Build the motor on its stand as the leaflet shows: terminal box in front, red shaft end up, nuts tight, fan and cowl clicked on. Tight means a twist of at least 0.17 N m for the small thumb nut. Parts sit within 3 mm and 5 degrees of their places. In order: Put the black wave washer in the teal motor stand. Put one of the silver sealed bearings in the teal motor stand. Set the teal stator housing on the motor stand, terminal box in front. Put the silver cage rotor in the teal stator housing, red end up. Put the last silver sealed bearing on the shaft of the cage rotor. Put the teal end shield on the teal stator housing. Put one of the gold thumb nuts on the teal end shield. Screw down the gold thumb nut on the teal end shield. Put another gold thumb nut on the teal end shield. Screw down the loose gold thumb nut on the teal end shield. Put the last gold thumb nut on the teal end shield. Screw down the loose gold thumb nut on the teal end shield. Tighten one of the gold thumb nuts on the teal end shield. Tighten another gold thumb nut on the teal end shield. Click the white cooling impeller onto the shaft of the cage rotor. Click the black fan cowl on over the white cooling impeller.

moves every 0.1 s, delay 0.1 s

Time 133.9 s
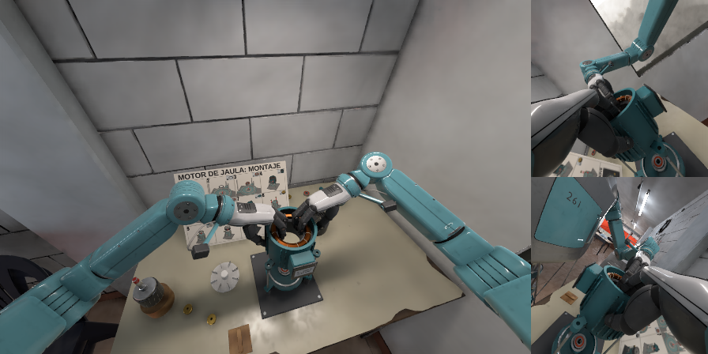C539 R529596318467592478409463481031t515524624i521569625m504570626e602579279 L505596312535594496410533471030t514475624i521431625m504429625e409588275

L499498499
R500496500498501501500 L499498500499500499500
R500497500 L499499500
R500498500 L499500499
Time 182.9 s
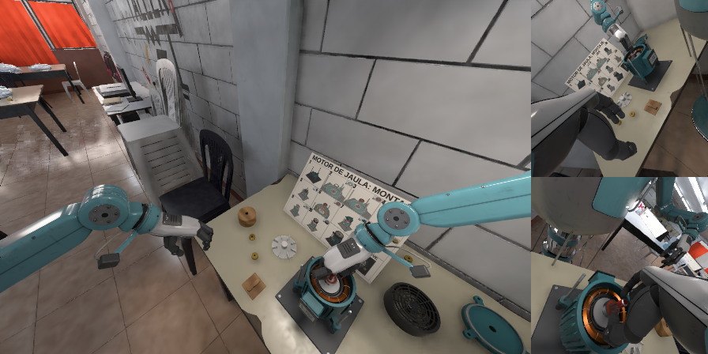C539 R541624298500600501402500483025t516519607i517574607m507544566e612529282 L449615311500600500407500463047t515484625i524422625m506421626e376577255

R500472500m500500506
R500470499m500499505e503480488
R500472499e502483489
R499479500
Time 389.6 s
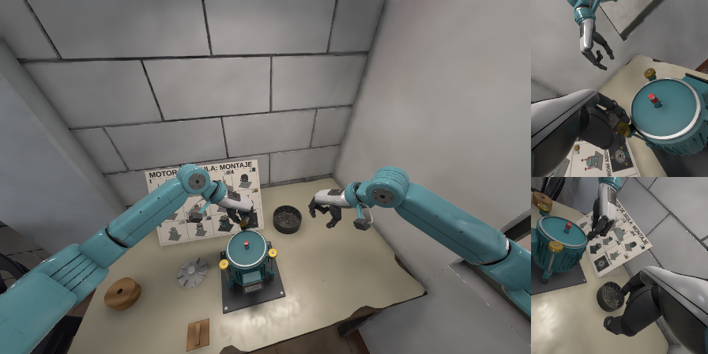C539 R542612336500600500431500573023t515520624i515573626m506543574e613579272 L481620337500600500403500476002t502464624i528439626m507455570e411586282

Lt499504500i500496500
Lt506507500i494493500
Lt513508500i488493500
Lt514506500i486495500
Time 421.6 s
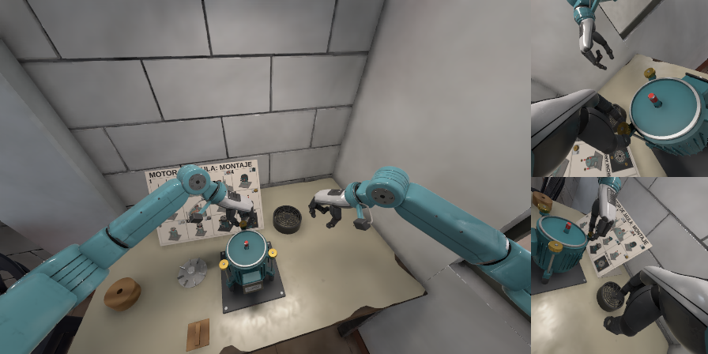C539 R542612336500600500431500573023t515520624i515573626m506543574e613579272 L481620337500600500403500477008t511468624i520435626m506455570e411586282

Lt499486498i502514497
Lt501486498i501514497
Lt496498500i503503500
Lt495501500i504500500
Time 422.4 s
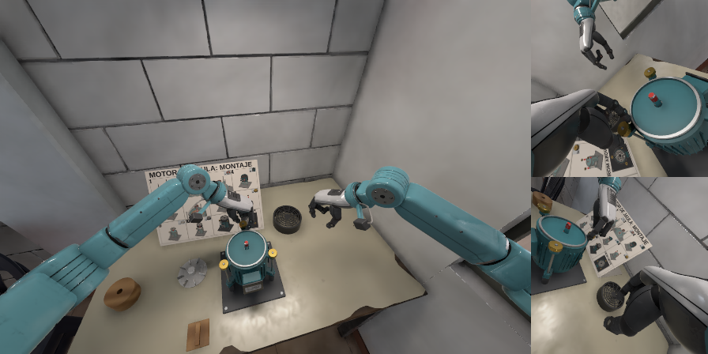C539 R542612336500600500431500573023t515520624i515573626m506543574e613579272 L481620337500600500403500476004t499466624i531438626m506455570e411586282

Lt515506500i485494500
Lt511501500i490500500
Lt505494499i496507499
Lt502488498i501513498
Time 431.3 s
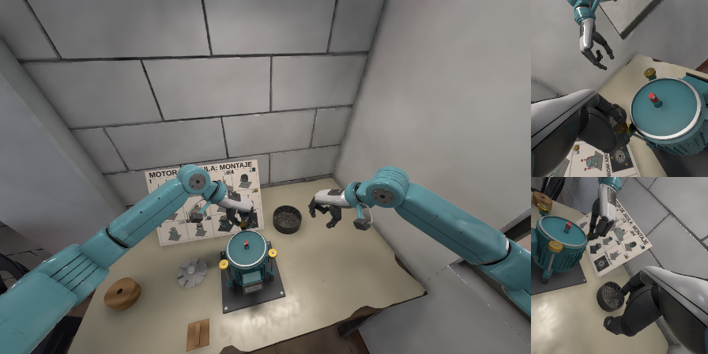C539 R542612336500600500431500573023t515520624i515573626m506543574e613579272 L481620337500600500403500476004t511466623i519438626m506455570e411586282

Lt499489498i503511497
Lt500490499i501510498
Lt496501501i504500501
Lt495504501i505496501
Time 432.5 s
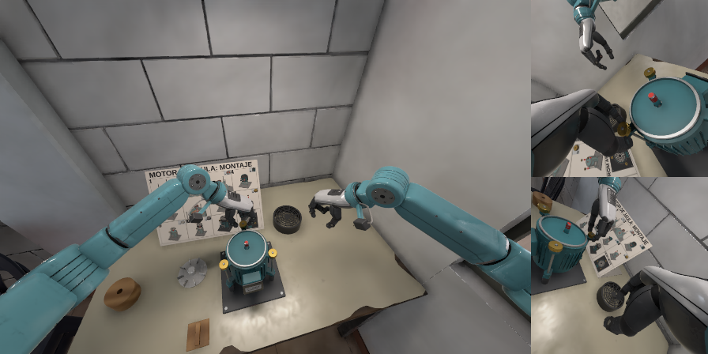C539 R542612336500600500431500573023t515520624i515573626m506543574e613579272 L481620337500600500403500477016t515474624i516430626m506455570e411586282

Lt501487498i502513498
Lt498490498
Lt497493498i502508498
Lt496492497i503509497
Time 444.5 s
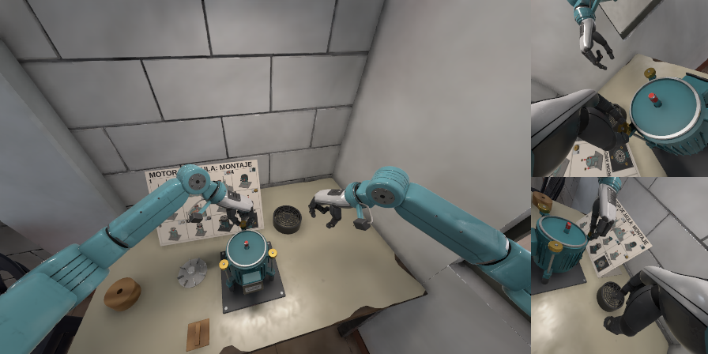C539 R542612336500600500431500573023t515520624i515573626m506543574e613579272 L481620337500600500403500476002t509464624i520438625m507456570e411586282

Li502513497
Li500513496
Lt497500500i503501500
Lt496502500i505499500
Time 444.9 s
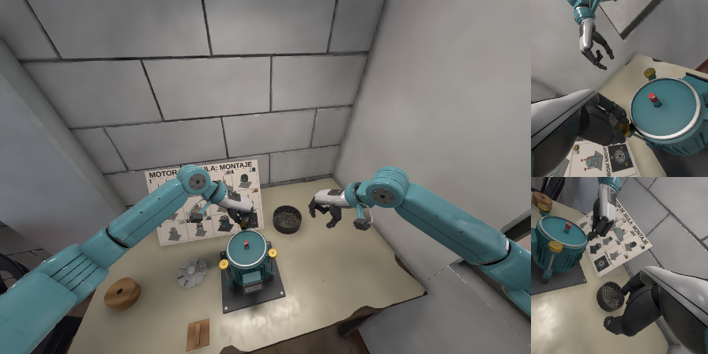C539 R542612336500600500431500573023t515520624i515573626m506543574e613579272 L481620337500600500403500476000t504460624i525441625m507456570e411586282

Lt497503500i503498500
Lt502505500i498495499
Lt509507500i492493500
Lt514507500i488494500
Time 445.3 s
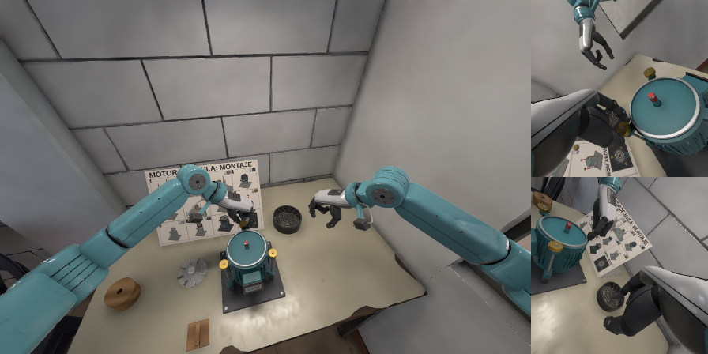C539 R542612336500600500431500573023t515520624i515573626m506543574e613579272 L481620337500600500403500477003t502465624i526438625m507456570e411586282

Lt512503500i490498500
Lt508497499i495504499
Lt503490498i500510498
Lt501486497i501513497
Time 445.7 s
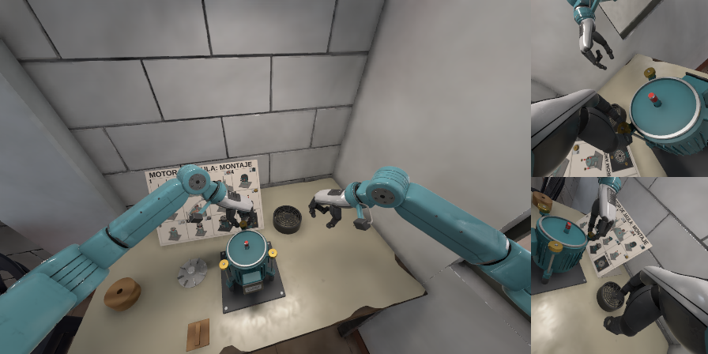C539 R542612336500600500431500573023t515520624i515573626m506543574e613579272 L481620337500600500403500477008t516468624i515435625m507456570e411586282

Lt498488497i501512497
hold
Lt498489497i503511497
Lt499488497
Lt498488497i504512497
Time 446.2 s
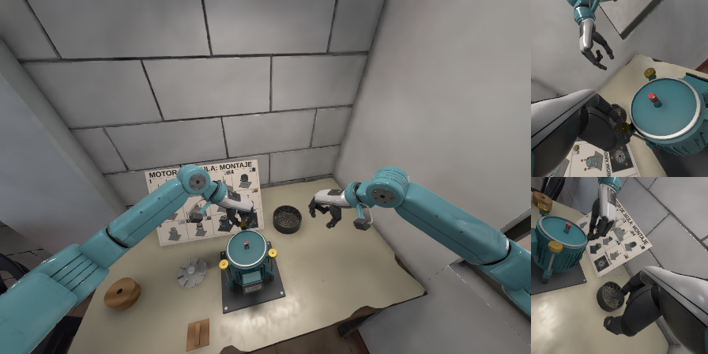C539 R542612336500600500431500573023t515520624i515573626m506543574e613579272 L481620337500600500403500477003t512465624i516438625m507456570e411586282

Lt499487497i504512497
Lt499486497i503513496
Lt501487498i502513496
Lt502488498i501514496
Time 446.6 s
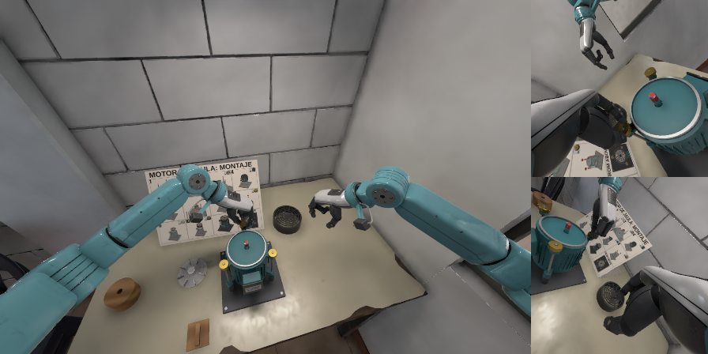C539 R542612336500600500431500573023t515520624i515573626m506543574e613579272 L481620337500600500403500476000t506461624i522439625m507456570e411586282

Lt498499500i503503499
Lt497502500i504500500
Lt498504501i504498500
Lt501505501i501496500
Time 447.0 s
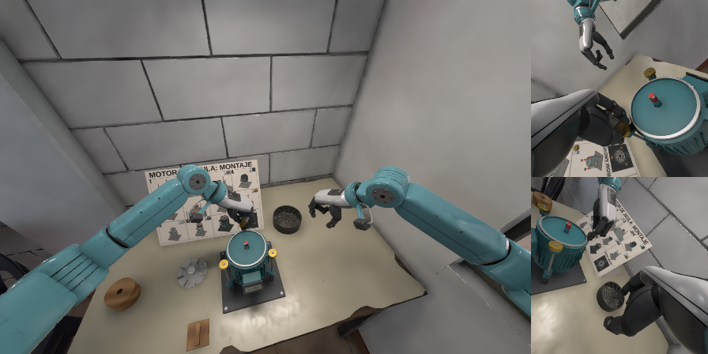C539 R542612336500600500431500573023t515520624i515573626m506543574e613579272 L481620337500600500403499477000t501461624i527440625m507456570e411586282

Lt506507500i494494500
Lt512507500i489494500
Lt513505500i488496500
Lt509500499i493501499
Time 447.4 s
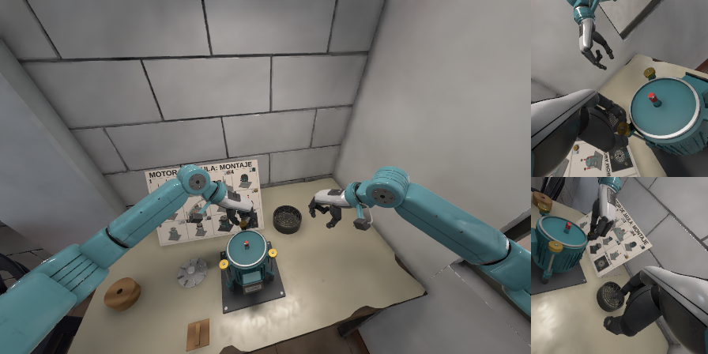C539 R542612336500600500431500573023t515520624i515573626m506543574e613579272 L481620337500600500403500477009t510468624i520434625m507456570e411586282

Lt504493499i498508499
Lt502487498i501513498
Lt499487497i502513497
Lt498489497
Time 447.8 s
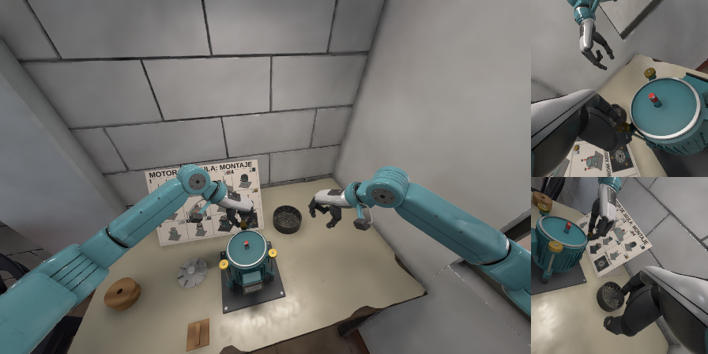C539 R542612336500600500431500573023t515520624i515573626m506543574e613579272 L481620337500600500403500477004t515466624i516437625m507456570e411586282

Li502511497
Lt499489497i503511497
Lt499488497i503512497
Lt499487497i504512496
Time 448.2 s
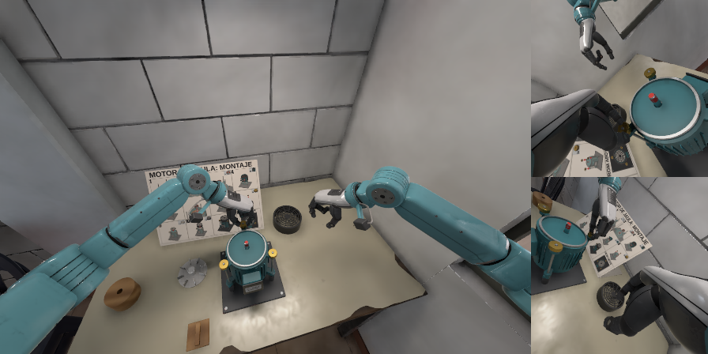C539 R542612336500600500431500573023t515520624i515573626m506543574e613579272 L481620337500600500403500476003t512465624i518438625m507456570e411586282

Lt498486497i503513496
Lt499485497i503514496
Li501514496
Lt496497500i502504500
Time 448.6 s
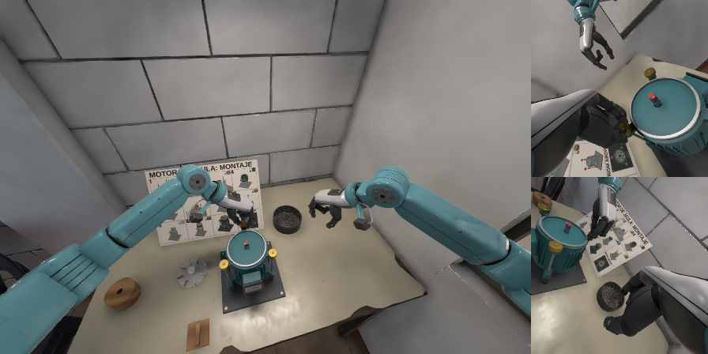C539 R542612336500600500431500573023t515520624i515573626m506543574e613579272 L481620337500600500403500476000t507463625i524440625m507456570e411586282

Lt496500500i503500500
Lt496502500i504498500
Lt498503499i502497499
Lt504506500i497495500
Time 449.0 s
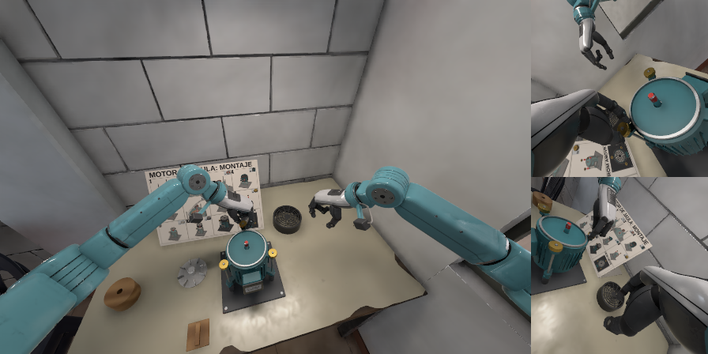C539 R542612336500600500431500573023t515520624i515573626m506543574e613579272 L481620337499600500403499477000t501462624i528440625m507456570e411586282

Lt510507500i491494500
Lt513506500i487495500
Lt511502500i491499500
Lt506496499i496505499
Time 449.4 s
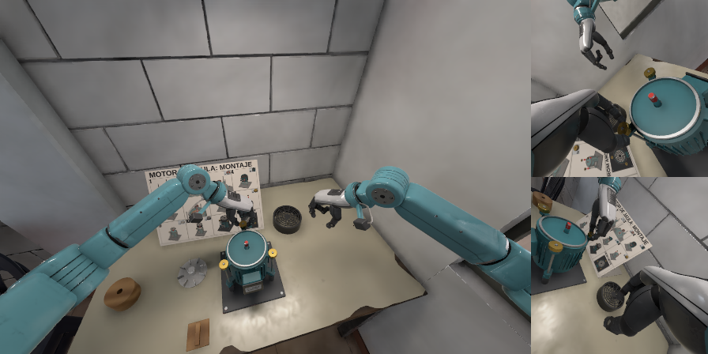C539 R542612336500600500431500573023t515520624i515573626m506543574e613579272 L481620337500600500403500477009t512469624i517433625m507456570e411586282

Lt503489498i501511498
Lt501486497i502513497
Lt498489497i502512497
hold
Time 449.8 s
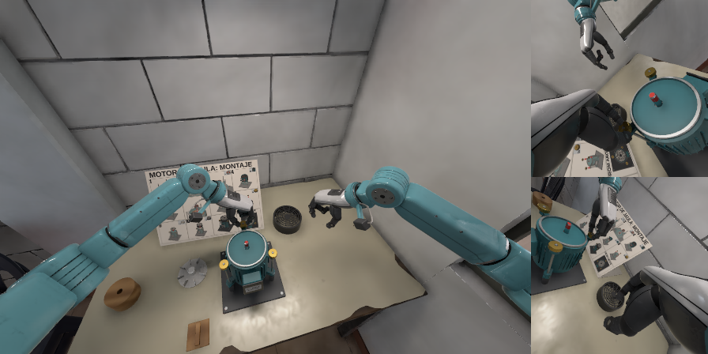C539 R542612336500600500431500573023t515520624i515573626m506543574e613579272 L481620338500600500403500476003t516465624i516437625m507456570e411585282

Lt497489497i502512497
Lt498488497i503512496
Li504512497
Lt500488498
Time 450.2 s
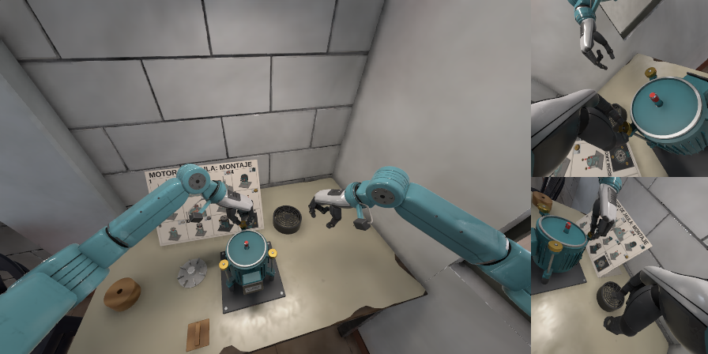C539 R542612336500600500431500573023t515520624i515573626m506543574e613579272 L481620338500600500403500476001t510463624i518438625m507456570e411585282

Lt501488498i503513496
Lt502487498i502513496
Li501513496
Lt504492499i500509497
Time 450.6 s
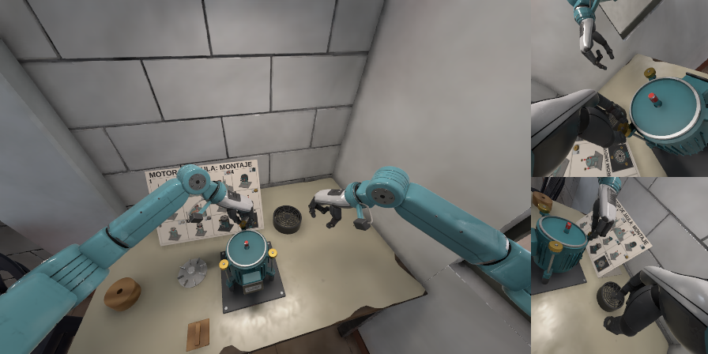C539 R542612336500600500431500573023t515520624i515573626m506543574e613579272 L481620337500600500403500476000t505461624i524440625m507456570e411586282

Lt500499500i502503499
Lt498503501i504498500
Lt498504500i503497500
Lt502506500i499494500
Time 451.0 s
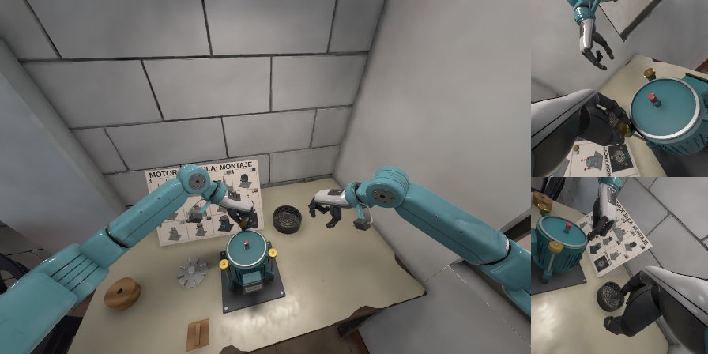C539 R542612336500600500431500573023t515520624i515573626m506543574e613579272 L481620337500600500403500477000t502462624i528441625m507456570e411586282

Lt508507500i493493500
Lt512507500i489494500
Lt499500500i500501500
Lt501500500i499501500m500500501
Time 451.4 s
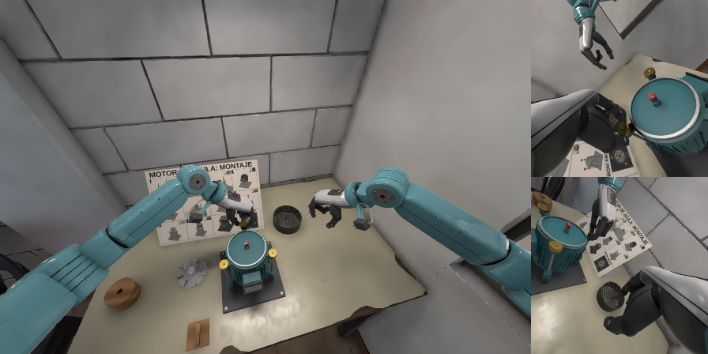C539 R542612336500600500431500573023t515520624i515573626m506543574e613579272 L481620337500600500403500477009t510469624i520433625m507456570e411586282

Lt505503500i495501500m499500504
Lt508504500
hold
Li498501500m500500501
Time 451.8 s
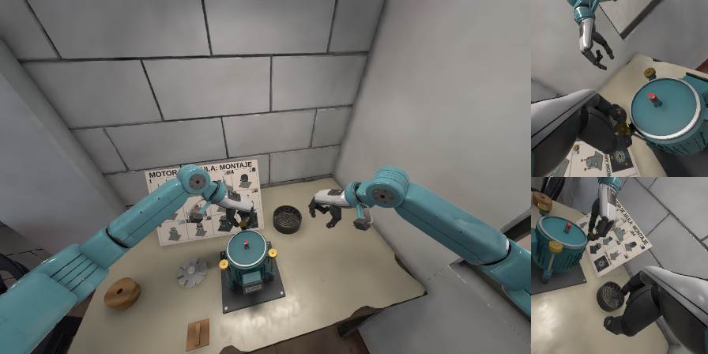C539 R542612336500600500431500573023t515520624i515573626m506543574e613579272 L481620337500600500403500477011t514471624i516434625m506456574e411586282

hold
hold
hold
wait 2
Lt500505500i500495500
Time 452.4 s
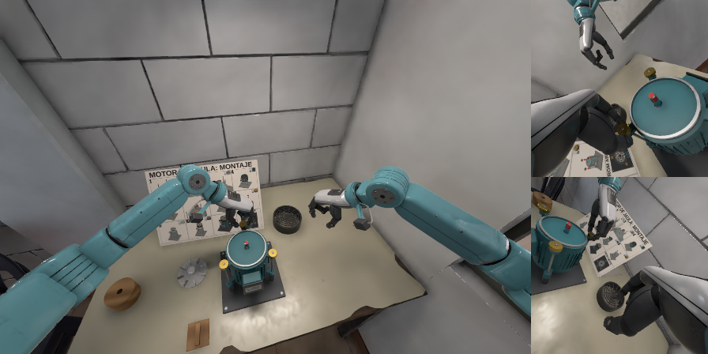C539 R542612336500600500431500573023t515520624i515573626m506543574e613579272 L481620337500600500403500476012t515472624i515434625m506456575e411586282

L500499500t500508500i500493500
hold
L500497500
L500493500
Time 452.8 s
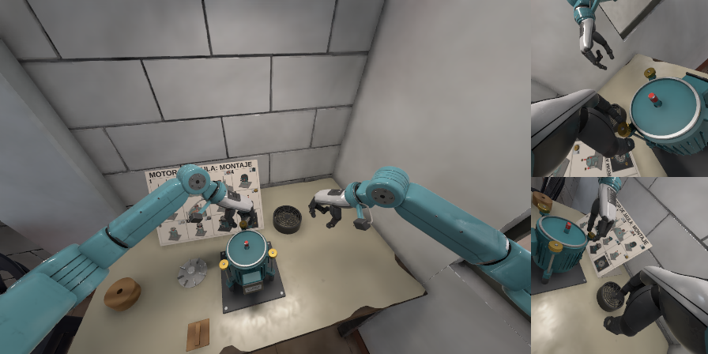C539 R542612336500600500431500573023t515520624i515573626m506543574e613579272 L481620337500600500403500476021t515478624i515428625m506456575e411586282

L501488499
L503481497
L505477494500499500500
L508479492500495500500
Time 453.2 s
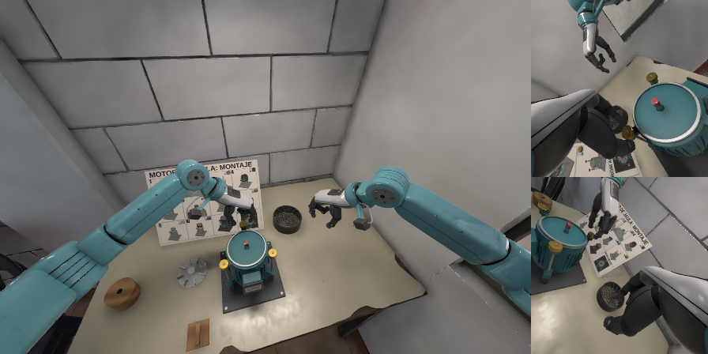C539 R542612336500600500431500573023t515520624i515573626m506543574e613579272 L481615337500600500403500477023t515480624i515427625m506456575e411584283

L510485490500490500500
L512490488500485500500
L514494486500483500500
L516497484500482500500
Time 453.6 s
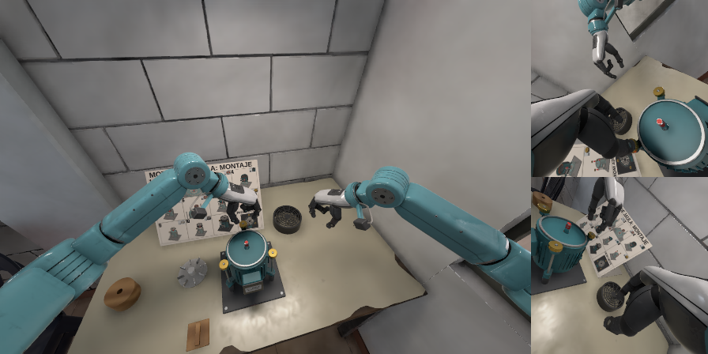C539 R542612336500600500431500573023t515520624i515573626m506543574e613579272 L485608333499600500407499464023t515480624i515427625m506456575e411583283

L517499483500482500500
L518499482499481500500
L518499481499481500500
L519500481500482500500
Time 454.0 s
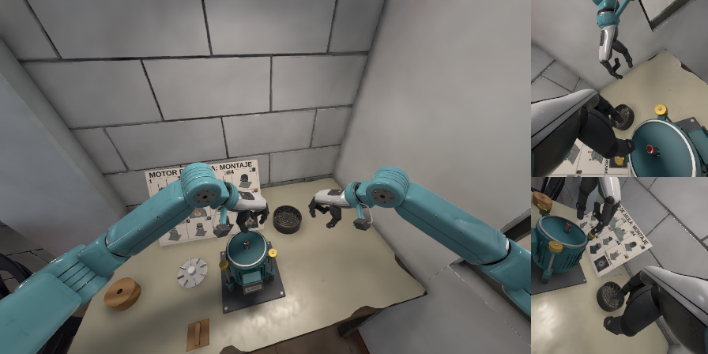C539 R542612336500600500431500573023t515520624i515573626m506543574e613579272 L492607325499600499420499440023t515480624i515427625m506456575e414587282

L519500481500482500500
L518500482500482500500
L517501483500482500500
L514505486500485500500
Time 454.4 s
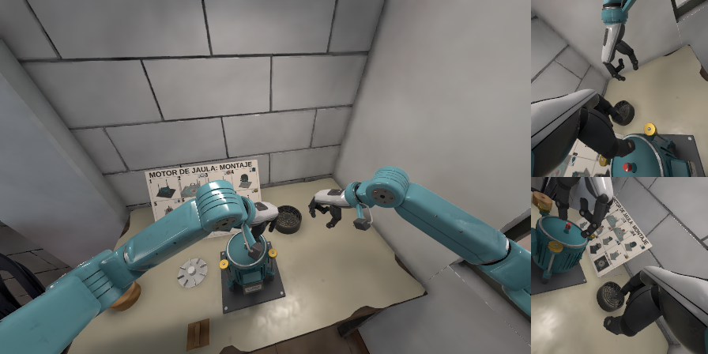C539 R542612336500600500431500573023t515520624i515573626m506543574e613579272 L500607318500600499439499421023t515480624i515427625m506456575e422591282

L510509490500490500500e511502500
L505510494500495500500e501497503
L501509498e496496503
hold
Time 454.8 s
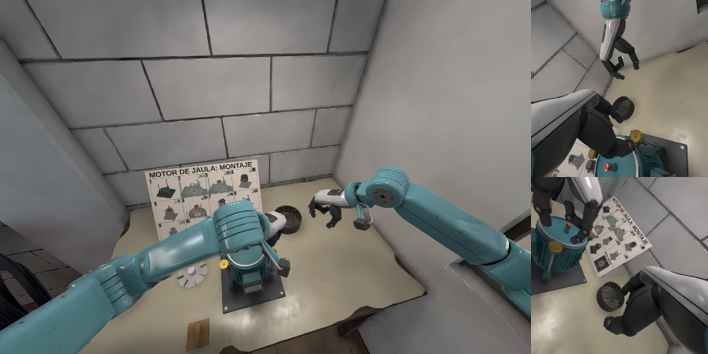C539 R542612336500600500431500573023t515520624i515573626m506543574e613579272 L505610313500600499453499412023t515480624i515427625m506456575e427593282

L500502500
hold
hold
L500500500
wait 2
L500506499
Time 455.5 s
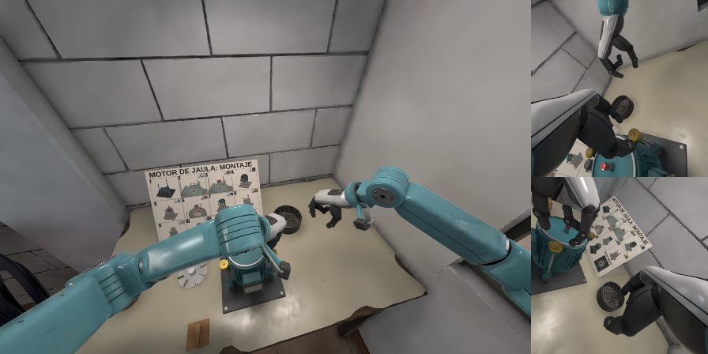C539 R542612336500600500431500573023t515520624i515573626m506543574e613579272 L505611313500600499453499412023t515480624i515427625m506456575e427592282

L499512499
L499516500
L499516500
L500513500
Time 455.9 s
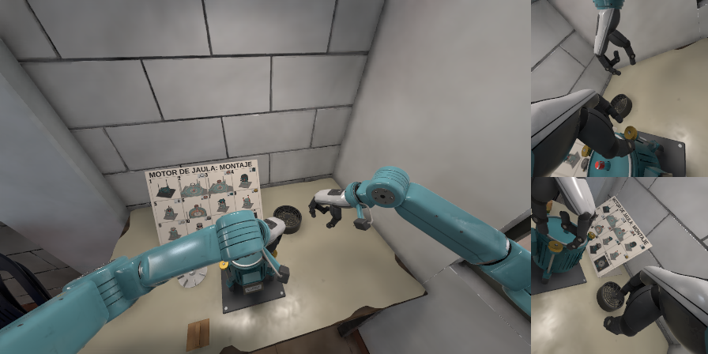C539 R542612336500600500431500573023t515520624i515573626m506543574e613579272 L505615313500600499453499412023t515480624i515427625m506456575e426594281

L500509499
hold
L500501500
hold
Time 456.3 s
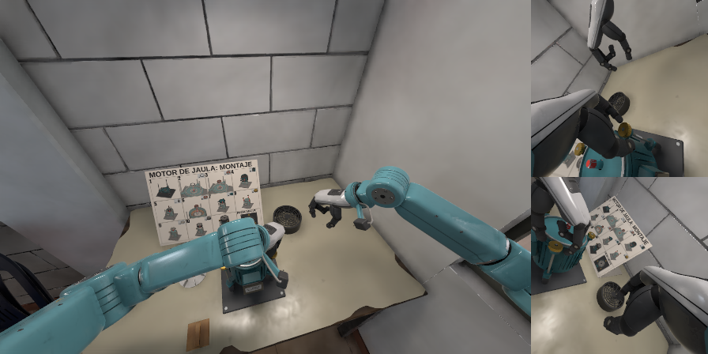C539 R542612336500600500431500573023t515520624i515573626m506543574e613579272 L505619312500600499453499412023t515480624i515427625m506456575e425596279

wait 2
Lt501494500i500505500
hold
Lt500494500i500505500
Lt500495500i500505500
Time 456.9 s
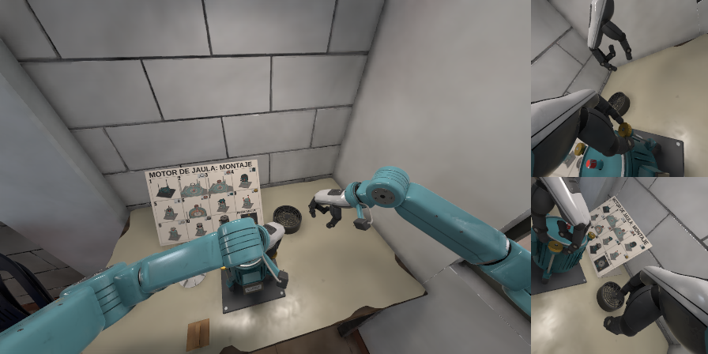C539 R542612336500600500431500573023t515520624i515573626m506543574e613579272 L505619313500600499453499412016t515475624i515431625m506456574e425596279

Lt500496500i500505500
Lt500496500i500505500
Lt500496500i500500499
Lt500499499i500503499
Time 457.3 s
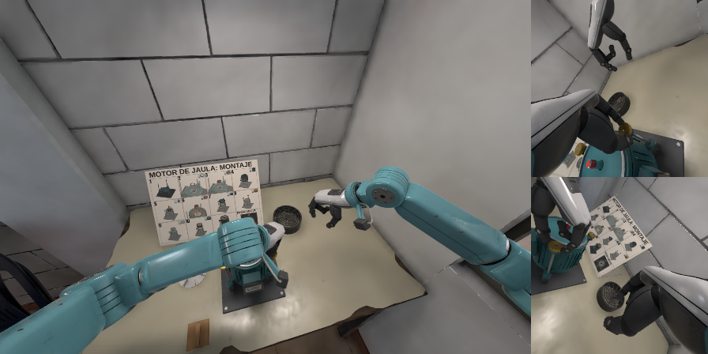C539 R542612336500600500431500573023t515520624i515573626m506543574e613579272 L505619313500600499453499412009t515470624i515436626m506456575e425596279

Lt500495499i501507499m500500498
Lt500492498i501511498m500500497
Lm500500497
Lt500493498i501509497m500500497
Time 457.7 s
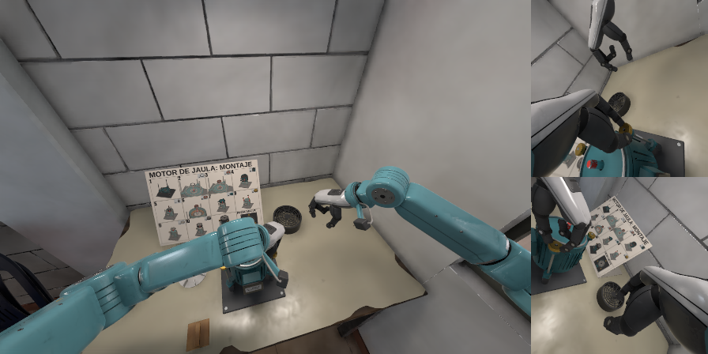C539 R542612336500600500431500573023t515520624i515573626m506543574e613579272 L505619313500600499453499412005t515467624i516439625m506456572e425595279

Lt501493498m500500497
Lt501493498m500500497
Lm500500497
Lm500500497
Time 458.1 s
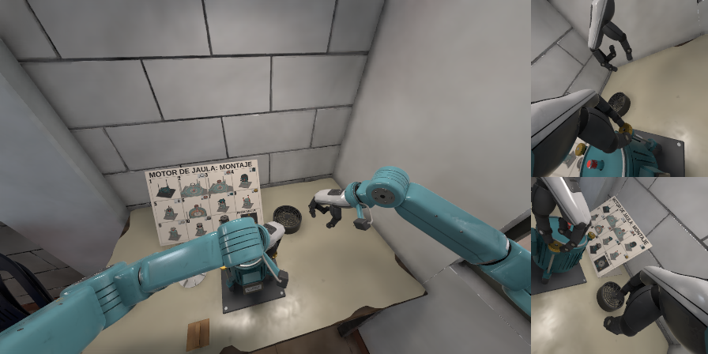C539 R542612336500600500431500573023t515520624i515573626m506543574e613579272 L505619313500600499453499412004t515467624i515439625m506456569e425595279

Lm500500497
Lm500500497
Lm500500497
hold
Lm500499498
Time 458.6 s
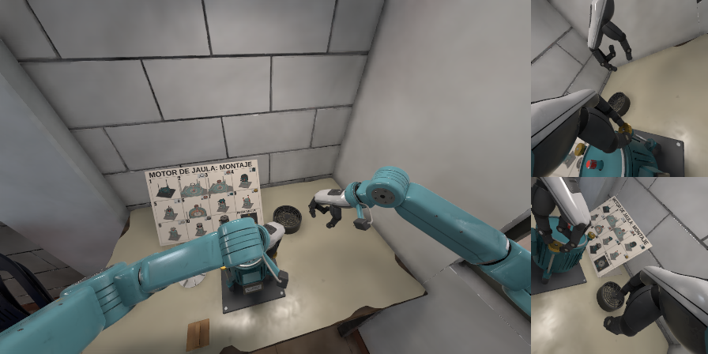C539 R542612336500600500431500573023t515520624i515573626m506543574e613579272 L505619313500600499453499412005t515467624i515439625m506456565e425596279

hold
hold
hold
hold
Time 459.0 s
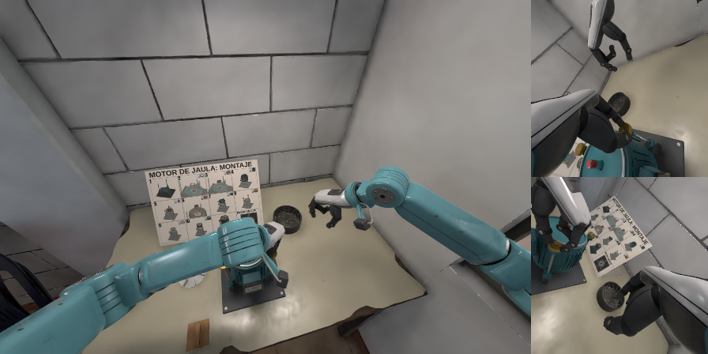C539 R542612336500600500431500573023t515520624i515573626m506543574e613579272 L505619313500600499453499412005t515467624i515439625m506455563e425595279

hold
Lt501496499i501504499m500500501
L500500500t500504500i500496500m500500502
Lt500505500i500495500m500500503
hold
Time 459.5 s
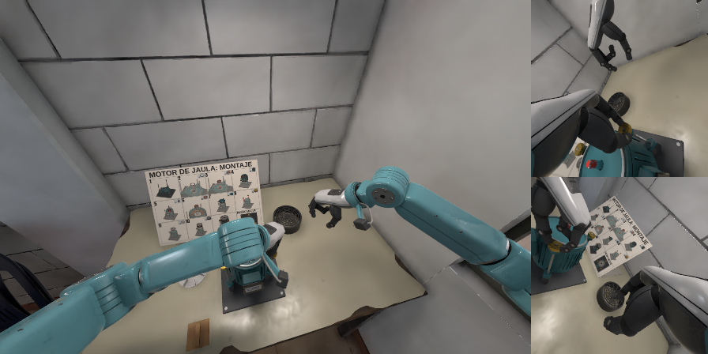C539 R542612336500600500431500573023t515520624i515573626m506543574e613579272 L505619313500600499453499412006t515468624i516437625m507455564e425596279

Lt501502500i499498500m500500502
Lm500500502
Lt502499500i500502500
Lt501495499i501506499m500500502
Lt501489498i502511498
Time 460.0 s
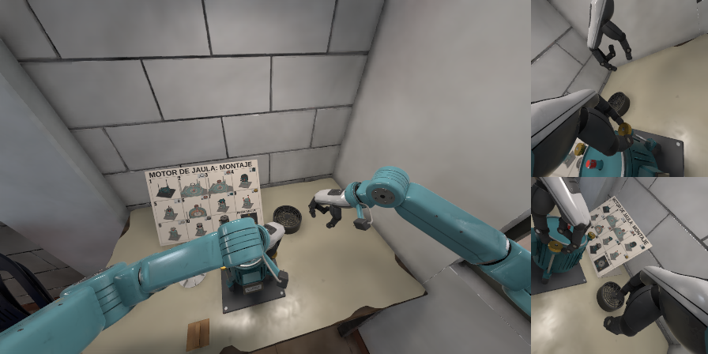C539 R542612336500600500431500573023t515520624i515573626m506543574e613579272 L505619313500600499453499412012t516472624i515434625m507455567e425596279

Lt500486497i502514497
Lt498488497
Lt497490497
Lt497489498i502511497
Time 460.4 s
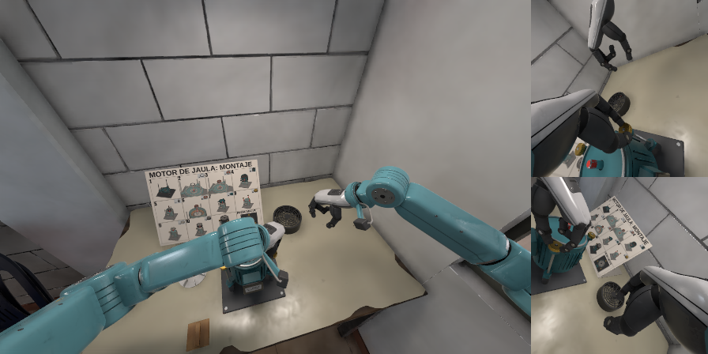C539 R542612336500600500431500573023t515520624i515573626m506543574e613579272 L505619313500600499453499412005t516467623i516439625m507455568e425595279

Li504512496m500500501
Lt498488497
Lt499487497i504512496
Lt500487497i503512497
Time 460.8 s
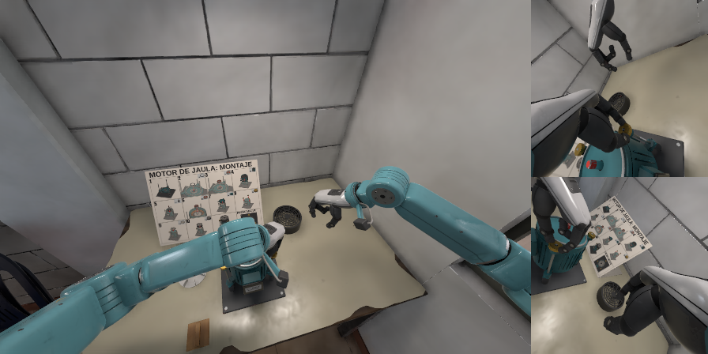C539 R542612336500600500431500573023t515520624i515573626m506543574e613579272 L505619313500600499453499412003t510466624i519440625m507455569e425596279

Lt501487498i502512497
Lt502488498i500513497
Lt498499500i502501500
Lt497502500i504498500
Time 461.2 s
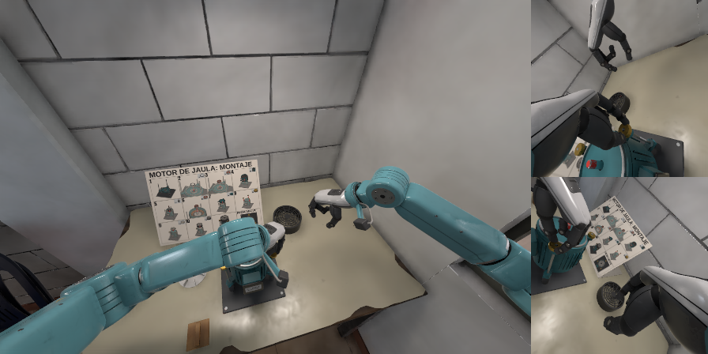C539 R542612336500600500431500573023t515520624i515573626m506543574e613579272 L505619313500600499453499412000t505462624i525443625m507455569e425596279

Lt497503500
Lt501505500i500496499
Lt507507500i493494499
Lt512507500i488494500
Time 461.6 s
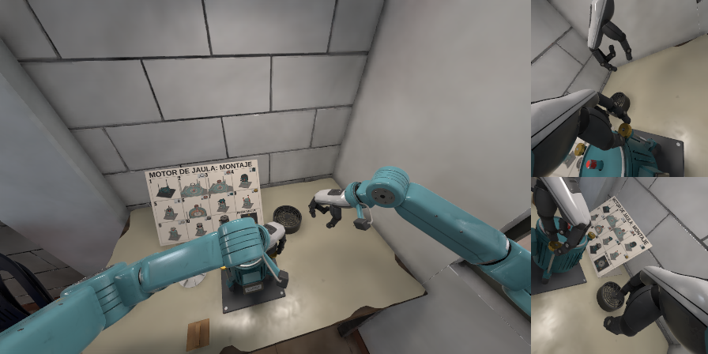C539 R542612336500600500431500573023t515520624i515573626m506543574e613579272 L505619313500600499453499412002t502465623i529440625m507455569e425596279

Lt513505500i489496500
Lt508499500i493501500
Lt504492499i498508499
Lt501487498i501513498
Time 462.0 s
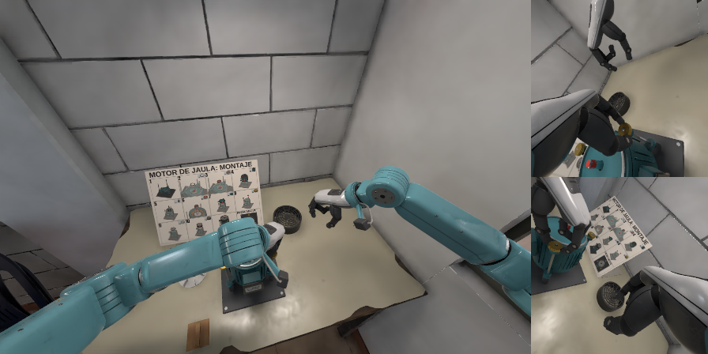C539 R542612336500600500431500573023t515520624i515573626m506543574e613579272 L505619313500600499453499412011t516471624i516434625m507455569e425596279

Lt498487497i502513497
Li502511497
Lt498489497
Lt499489497i503511496
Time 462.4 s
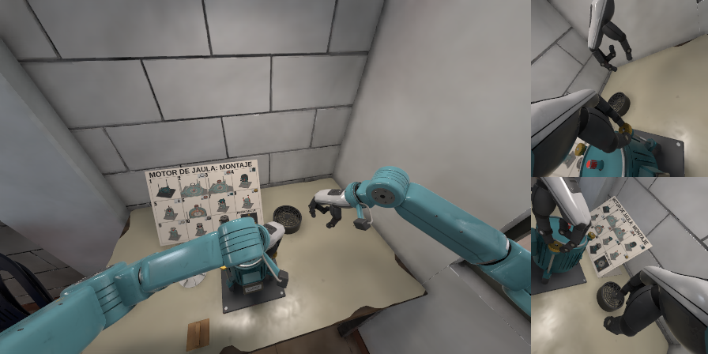C539 R542612336500600500431500573023t515520624i515573626m506543574e613579272 L505619313500600499453499412005t514466624i516439625m507455569e425595279

Lt499488497i504512496
Lt499488497i504512496
Lt499487497i503512496
Lt501487498i502513497
